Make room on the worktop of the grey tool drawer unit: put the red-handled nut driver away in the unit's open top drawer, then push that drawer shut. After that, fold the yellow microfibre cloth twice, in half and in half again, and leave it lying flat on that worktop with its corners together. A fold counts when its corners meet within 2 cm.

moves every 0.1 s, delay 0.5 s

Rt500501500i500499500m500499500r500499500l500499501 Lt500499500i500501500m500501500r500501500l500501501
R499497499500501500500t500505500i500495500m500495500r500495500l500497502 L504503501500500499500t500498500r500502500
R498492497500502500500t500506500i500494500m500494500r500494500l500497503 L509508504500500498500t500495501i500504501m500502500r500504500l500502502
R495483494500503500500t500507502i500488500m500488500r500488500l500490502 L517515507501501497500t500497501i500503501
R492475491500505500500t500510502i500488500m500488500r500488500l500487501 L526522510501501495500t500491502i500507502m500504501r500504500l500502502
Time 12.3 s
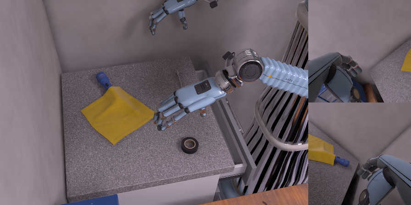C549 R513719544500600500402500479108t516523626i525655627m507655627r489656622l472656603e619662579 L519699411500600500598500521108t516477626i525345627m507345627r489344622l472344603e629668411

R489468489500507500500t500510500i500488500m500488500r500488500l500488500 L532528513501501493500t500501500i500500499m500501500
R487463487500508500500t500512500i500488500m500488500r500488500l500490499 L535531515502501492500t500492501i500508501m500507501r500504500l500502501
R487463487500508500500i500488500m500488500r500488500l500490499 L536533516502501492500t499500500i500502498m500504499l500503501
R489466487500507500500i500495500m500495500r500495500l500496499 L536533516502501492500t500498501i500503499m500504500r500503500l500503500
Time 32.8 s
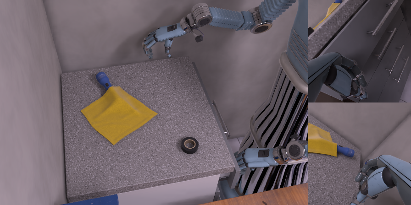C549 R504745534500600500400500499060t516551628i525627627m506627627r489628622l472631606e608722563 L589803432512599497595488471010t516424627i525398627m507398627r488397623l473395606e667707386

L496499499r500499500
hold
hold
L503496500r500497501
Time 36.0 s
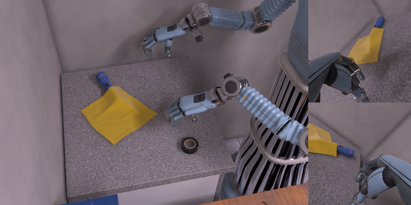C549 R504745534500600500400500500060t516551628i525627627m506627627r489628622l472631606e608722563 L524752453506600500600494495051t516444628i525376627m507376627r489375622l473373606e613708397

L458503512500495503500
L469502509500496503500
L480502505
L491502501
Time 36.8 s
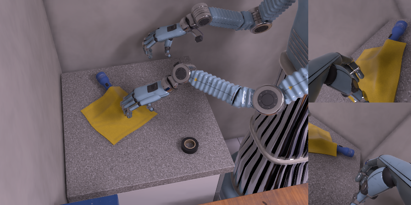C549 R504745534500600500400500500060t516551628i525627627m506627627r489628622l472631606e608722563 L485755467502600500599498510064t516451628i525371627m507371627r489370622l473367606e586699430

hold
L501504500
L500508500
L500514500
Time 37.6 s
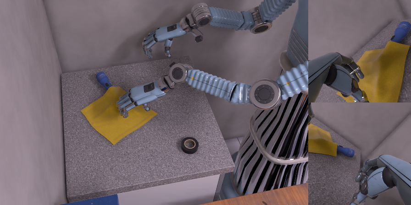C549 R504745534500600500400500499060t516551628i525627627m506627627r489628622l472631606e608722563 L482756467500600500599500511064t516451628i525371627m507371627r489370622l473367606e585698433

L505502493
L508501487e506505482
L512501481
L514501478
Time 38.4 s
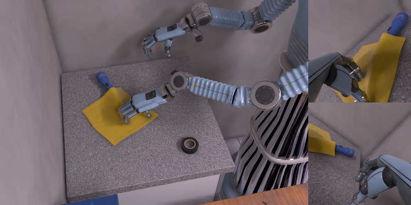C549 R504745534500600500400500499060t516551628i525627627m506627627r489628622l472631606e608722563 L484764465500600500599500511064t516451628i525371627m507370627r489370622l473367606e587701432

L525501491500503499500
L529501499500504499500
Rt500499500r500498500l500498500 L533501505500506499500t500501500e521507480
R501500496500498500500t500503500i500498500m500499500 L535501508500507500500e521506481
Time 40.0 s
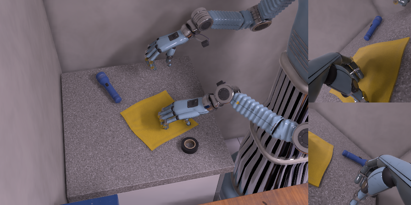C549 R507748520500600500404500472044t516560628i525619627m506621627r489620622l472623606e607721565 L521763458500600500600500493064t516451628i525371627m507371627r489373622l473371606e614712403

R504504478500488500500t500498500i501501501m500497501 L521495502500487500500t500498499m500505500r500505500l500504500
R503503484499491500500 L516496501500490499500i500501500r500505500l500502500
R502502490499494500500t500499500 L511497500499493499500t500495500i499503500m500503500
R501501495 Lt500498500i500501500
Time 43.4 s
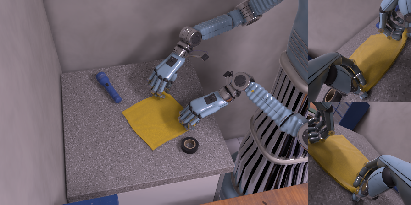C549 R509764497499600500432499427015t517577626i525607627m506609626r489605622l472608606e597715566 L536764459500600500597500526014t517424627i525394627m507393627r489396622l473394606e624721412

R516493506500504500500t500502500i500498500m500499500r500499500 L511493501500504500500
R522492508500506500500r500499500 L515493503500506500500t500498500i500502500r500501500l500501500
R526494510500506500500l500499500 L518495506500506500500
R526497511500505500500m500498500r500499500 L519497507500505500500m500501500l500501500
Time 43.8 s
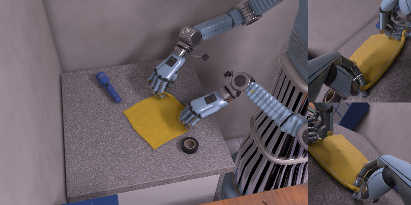C549 R509764497499600500432499427008t517579625i525603627m506604626r489601623l472604606e597715566 L536764459500600500597500526005t517421625i524400627m507398627r489402622l473399606e624721412

R521499510500503499500t500502500l500499500 L515499507500504500500r500501500
R514500506500502499500r500499500l500499500 L510499505e503499497
L505500502
R501500500i500498500l500499500
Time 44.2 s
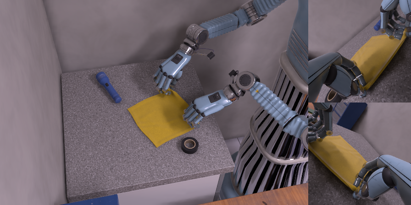C549 R516761500499600500427499431006t517580625i525602627m506604626r489600623l473603606e604717569 L540762460500600500598500520004t517420625i524401627m507400627r489403622l473400606e627721409

Rt500503499m500498500r500498500l500498500 L500500500500500499500
hold
Ri500498499m500498500
hold
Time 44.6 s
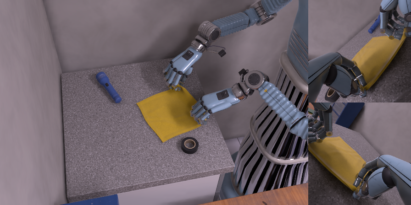C549 R525760504500600499423499436005t517580625i525601627m506603627r489599622l473602606e614719572 L547761463500600500599500515003t517420625i524401627m507400627r489404622l473401606e630721407

R499497499m500498500 L498497499
R496493498i499498500 L496493498
R490487496 L490487495
R485481492t500503499 L484481492
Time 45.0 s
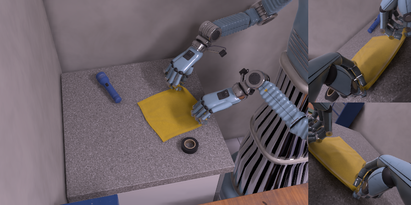C549 R525760504500600499423500436004t517581625i525601627m506602627r489597622l472600606e614719572 L547761463501600500599499515003t517420625i524401627m507400627r489404622l473401606e630721407

R479477489501500499500 L478478489500501499500
R475477487502501498500 L475477487500501498500
R472480486502501498500 L472479486500501497500
R471484485502501498500 L469485485501501496500e474484493
R470492485503501497500 L468493484501500496500e475484494
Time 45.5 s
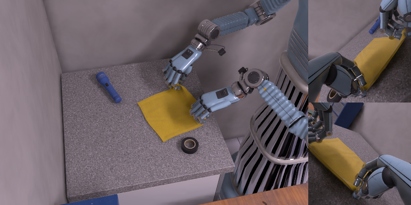C549 R523757503500600499423500436003t517581625i524600627m506602627r489597622l472600606e612718572 L545758462501600500599499515003t517420625i524401627m507400627r489404622l473401606e628720406

R469501485504500496500 L468501483501500495500
R470510485504500496500 L469510483501501494500
R472517486504501496500 L471518485501501495500
R476522487504501496500 L475523488500500495500
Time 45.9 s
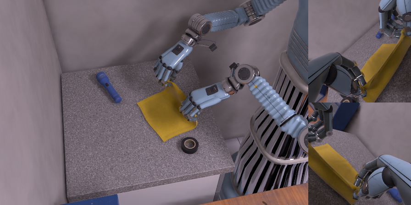C549 R513748498502600502423503437003t517581625i524600627m506602627r489597622l472600606e598716567 L535748457504600500599496513003t517420625i524401627m507400627r489404622l473401606e619715404

R480524490503501497500 L480525490500500495500
R486522493503500498500 L485522493501500497500
R491516495502500499500 L491516495500500498500
R496509498 L496509498
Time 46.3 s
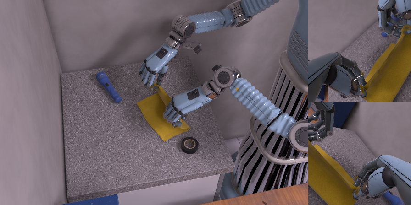C549 R499748491509599507423511437003t517581625i524600627m506602627r489597622l472600606e583711557 L521749450512599502598488512003t517420625i524401627m507400627r489404622l473401606e609708402

R499503499500500500500 L500504500500500500500
hold
R501500500
hold
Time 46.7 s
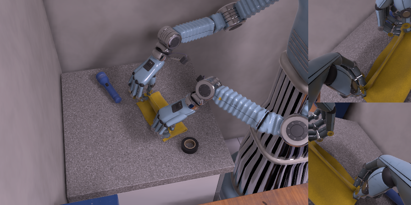C549 R491758487515598512423520439003t517581625i524600627m506602627r489597622l472600606e574707546 L512759445520598503597480512003t517420625i524401627m507400627r489404622l473401606e603706406

R499500500t500502499 L499500499r500499500
R497499499 L498500499t500503501i500498500m500498501r500495500l499496500
R496499497t499500500i501500500m501500500r500501500l500501500 L496500498t500509502i501490500m500491501r500488500l500488500
R495499497t500495501i500502500m500502500r500505500l500504500 L495500497t500510501i501493500m500494500r500491500l500491500
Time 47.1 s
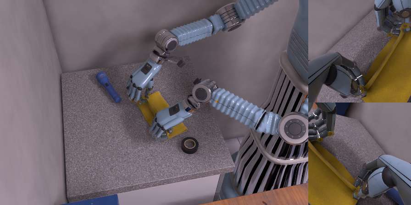C549 R489760486516598513424521439003t517581625i524600627m506602627r489597622l472600606e573707544 L511761445521598503597479511003t517420625i524401627m507400627r489404622l473401606e602706407

R495499497t500486502i500513501m500512501r500516500l500516500 L495498498t500513501i500486500m500487500r500485500l500487500
R495498497t500484501i500514500m500513500r500516500l500516499 L496497498t500510500i500491500l500490500
R496496498r500513500l500513500 L496495498t500508501
R497492498t500495501i500505500 L496492498t500503501
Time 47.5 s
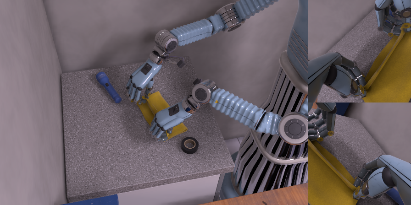C549 R489760486516598513424520439003t517581625i524600627m506601627r489597622l472600606e573707544 L510761445521598503597479512003t516420626i524401627m507400627r489403622l473400606e602706407

R498486500500501500500t500496501 L498485499t500501501
R499478502t500499499l500501500 L500477500500501500500t500496498i500504500m500504500r500504500l500504500
R501474509500503501500t500501498 L503475501500504501500t500499498i500499500m500499500r500499500l500499500
R502474517499506503500t500501499 L505480503501508502500t500497498i500502500m500502500r500501500l500501500
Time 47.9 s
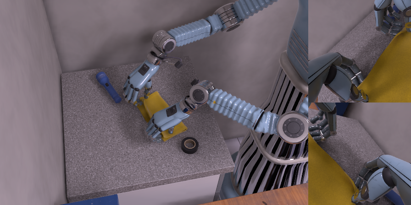C549 R487760485516598513424521439024t517570627i525610628m507611628r489610623l472613606e571705542 L508761444521598503597479512030t516434627i525387627m507387627r489387622l473385607e601705407

R501480526498510504500 L507488503502512503500t500502500i500497500m500497500r500496500l500496500
R497487534497513505500 L506496503503515504500r500498500
R495491539497515506500 L505501502503517504500t500503500i500497500m500497500r500497500e511495482
R495492540497516506500 L506502502502517504500r500499500e510494482
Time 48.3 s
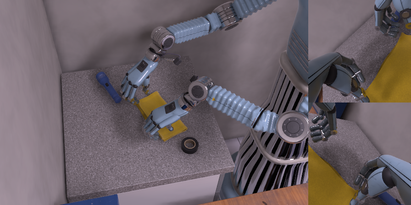C549 R486754485516598513423520439037t516562628i525615628m507615627r489616623l472618607e570704542 L507754443521598503597479511035t516437628i525386627m507385627r489385622l473382607e599703406

R496493538497515506500 L506502502503517505500r500499500
R497494536497514506500 L506503502503518505500t500501500i500499500m500499500r500499500l500499500
R497495529498512505500 L505502501503518504500i500499500
R498497520499508503500 L505502501503517504500
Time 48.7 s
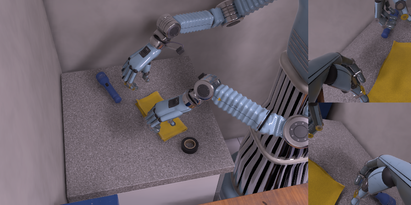C549 R485745495511599508414514451036t516563627i525615628m507615627r489616623l472619606e574706551 L509749444517599502598484494036t516437627i525385627m507385627r489384622l473381607e602702400

R499499510499504502500 L505503501503517504500t500502500i500499500m500499500r500499500l500499500
R500499504500502501500 L505503501503517504500
L505502502503517505500i500499500r500499500
L505502501503517505500
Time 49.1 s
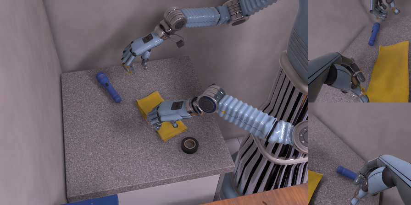C549 R483742512503600501404503471036t516563627i525615628m507615627r489616623l472619606e582710559 L511750445510599501594491467038t516438627i525383627m507383627r489382622l473380607e606699393

L505503501503518504500t500502500i500499500m500499500r500499500l499499500
L504503502502518504500
L504503502502517504500
R500500500 L505503501502516504500t500501500
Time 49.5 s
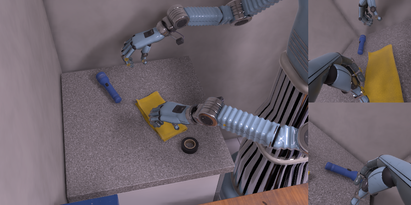C549 R482741517499600499402499479036t516563627i525615628m507615627r489616623l472619606e585712560 L513751446505600503582498443040t516439627i525382627m507382627r489381622l473379607e607695389

L505502501502513504500
L503501501502509502500
L501501500501505501500
hold
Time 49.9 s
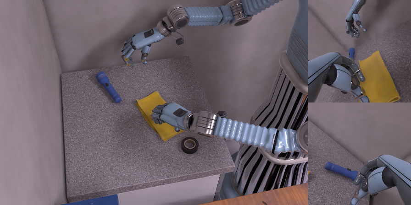C549 R482741517499600500402499479036t516563627i525615628m507615627r489616623l472619606e585711560 L515752447499600507564506424042t516440627i525382627m507382627r489381622l472378607e606696390

hold
R501500499i500499500m500499500r500499500l500499500 L501499500
R503502494500498499500
R505506486500497498500t500502500i500498500r500498500l500498500
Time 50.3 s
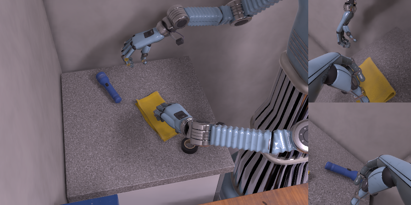C549 R482741517499600500402499479036t516563627i525615628m507615627r489616623l472619606e585711560 L516753447495599511548512413043t516441627i525381627m507381627r489380622l472378607e604698393

R509510475501494497500t500499500i500499500
R514513466502492495500t500502500i500498500m500499500r500498500l500498500
R517515459502491494500t500499500i500499500 L500500500
R517517457502490495500t500501500i500498500
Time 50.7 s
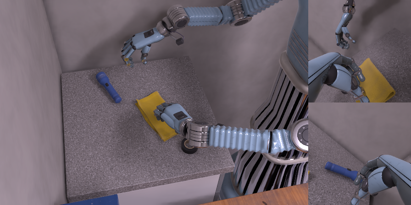C549 R482741517499600500402499479036t516563627i525615628m507615627r489616623l472619606e585712560 L516753448495599511546512412043t516441627i525381627m507381627r489380622l472378607e604698394

R513518461502491496500t500504500i500497500m500498500
R509519467501493496500t500499500i500499500m499500500
R501519475500496497500t500504499i500498500m500498500
R495519483t500500499i500501500m500499500
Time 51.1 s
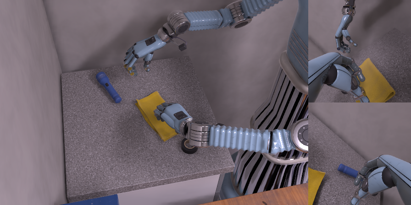C549 R486745507505600501404505471034t516563627i525614628m507614627r489614623l472617606e584712556 L516753448495599511546512412043t516441627i525381627m507381627r489380622l472378607e604698394

R492516489500499500500m500499500
R491512492
R492507494m500501500
R495502496
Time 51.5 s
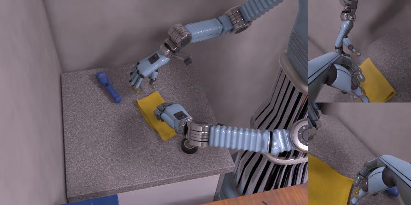C549 R492753490511599506410512459030t516566627i525611628m507613627r489613623l472616606e581713548 L516753447495599511546512412043t516441627i525381627m507381627r489380622l472378607e604698394

R498495500
R499489501
R499482502
R499477502
